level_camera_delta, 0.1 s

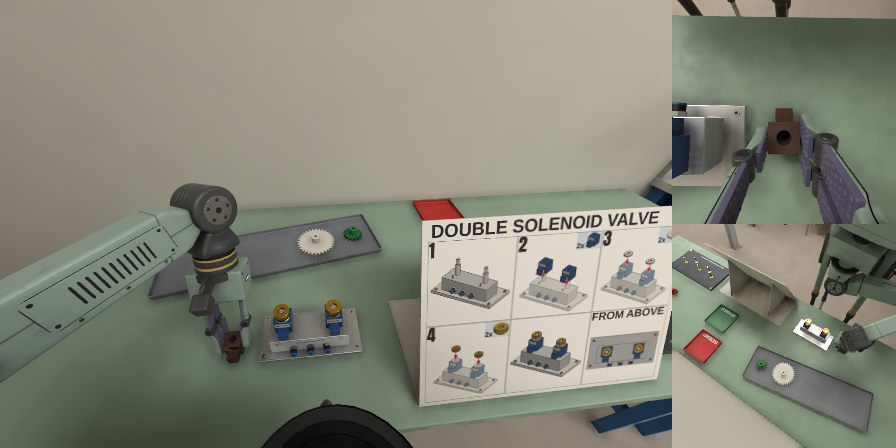R -187 441 206, 3 94 -34, -99 -1 -10, 29. Base. Camera 475, 0 64 77, 100 0 0

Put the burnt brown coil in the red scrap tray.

R501469502500496500495 B500500500
